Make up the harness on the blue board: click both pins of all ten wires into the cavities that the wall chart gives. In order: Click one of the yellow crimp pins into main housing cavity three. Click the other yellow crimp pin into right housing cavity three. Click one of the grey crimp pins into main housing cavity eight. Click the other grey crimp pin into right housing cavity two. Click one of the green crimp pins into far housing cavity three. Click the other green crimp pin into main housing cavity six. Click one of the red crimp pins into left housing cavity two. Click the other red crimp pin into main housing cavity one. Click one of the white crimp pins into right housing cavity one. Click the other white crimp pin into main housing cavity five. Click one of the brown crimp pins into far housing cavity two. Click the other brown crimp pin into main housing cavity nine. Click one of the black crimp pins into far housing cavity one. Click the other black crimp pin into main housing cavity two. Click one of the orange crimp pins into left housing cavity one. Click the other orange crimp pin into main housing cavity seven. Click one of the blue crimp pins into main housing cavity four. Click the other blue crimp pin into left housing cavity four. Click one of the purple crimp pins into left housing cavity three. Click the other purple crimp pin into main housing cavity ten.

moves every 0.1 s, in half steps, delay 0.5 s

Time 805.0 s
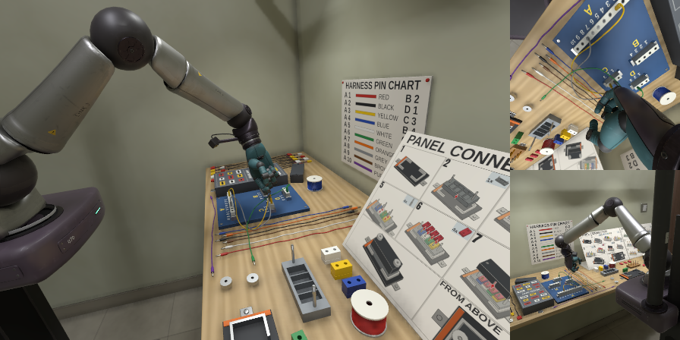C521 R502570398539543419498589546005t518532606i518562608m506543574r490541566l479539560e444475368

R479504457500466538500
R480504458500468538500
R480506458503468539500e511516453
R481508460503468539500e513520454
R481512460505468538500
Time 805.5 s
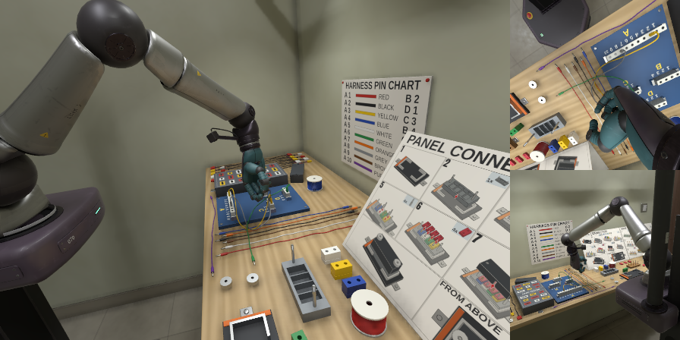C521 R498571390544552427464585539005t518532606i518562608m506543574r490541566l479539560e445474358

R482514462505468538500
R483518464507468539500
R484520466507468539500
R486524467509470538500
R485526469509470538500
